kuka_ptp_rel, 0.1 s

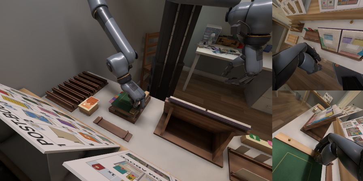R joints -28 61 -37 114 46 -16 -24, 266 -265 78, 0 1 -100, 65 76 1, 12, tips 12 33 123, 25 59 124, 6 64 125, -14 42 56. L joints -1 26 -52 134 3 -113 76, 307 86 271, -44 -9 -90, -83 -34 44, 10, tips 17 -33 124, 25 -60 124, 6 -61 125, -14 -61 121. Torso joints 930. Base. Camera 676 -337 513, -76 12 -64, 9 99 8

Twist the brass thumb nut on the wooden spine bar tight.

R: PTP_REL {A1 -0.06, A2 0.24, A3 0.03, A4 0.11, A5 0.14, A6 0.08, A7 0.02}
R: GRIP(0.0)
R: SET_thumb({thumb_x -5.0, thumb_y -16.2, thumb_z 12.0})
R: SET_index({index_x 0.0, index_y 7.0, index_z 4.0})
R: SET_middle({middle_x 0.0, middle_y 8.7, middle_z 5.6})
L: PTP_REL {A1 0.05, A2 -0.03, A3 0.06, A4 -0.08, A5 0.07, A6 0.01, A7 -0.03}
L: GRIP(10.6)
